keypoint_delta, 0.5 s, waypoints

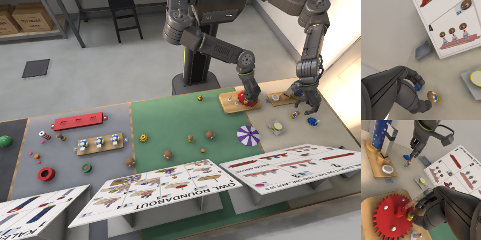R 342 658 504, 1 100 0, 64 0 -77, 14, tips 12 25 104, 19 51 106, 5 51 105, -9 36 47, -19 36 43. L 577 653 438, 0 100 0, -73 0 68, 36, tips 12 -15 104, 20 -64 106, 5 -63 106, -8 -34 56, -18 -33 50. Base. Camera 726, 2 87 50, 100 -3 0

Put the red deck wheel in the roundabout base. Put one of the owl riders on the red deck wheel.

R500497500508501490491501510t503518494i498489496m500492496r500499500l500500500 L500500500497500503503500497t500500500r500500500l500500500 B500500500
